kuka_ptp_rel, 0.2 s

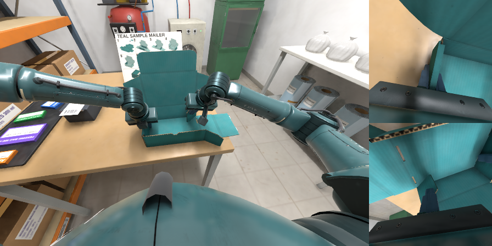R joints 62 39 -62 113 -128 83 -115, 511 -107 76, 49 22 -85, -5 97 22, 0. L joints 107 24 -124 104 76 -57 85, 509 95 22, 37 0 -93, 0 -100 0, 9. Torso joints 305. Base. Camera 109 -12 433, 68 -11 -72, -15 -99 0

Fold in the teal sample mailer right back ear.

R: PTP_REL {A1 0.49, A2 5.20, A3 3.97, A4 3.33, A5 8.27, A6 0.08, A7 -1.89}
R: GRIP(0.5)
L: PTP_REL {A1 -0.02, A2 0.06, A3 -0.01, A4 0.00, A5 0.00, A6 0.04, A7 -0.05}
L: GRIP(4.4)
